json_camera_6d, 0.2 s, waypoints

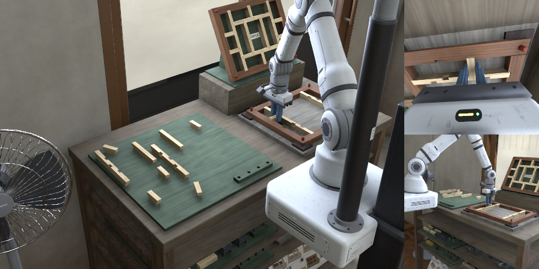R 291 -68 1855, 1 83 56, -61 -43 66, 15. Camera 996, 1 -84 -54
{"arm": {"position": [0.291, -0.068, 1.855], "rotation": [-0.793, 0.349, -0.499, -0.609, -0.435, 0.663], "gripper": 0.015}}

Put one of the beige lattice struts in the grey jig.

{"arm": {"position": [0.290, -0.066, 1.856], "rotation": [-0.793, 0.328, -0.513, -0.609, -0.434, 0.664], "gripper": 0.000}}
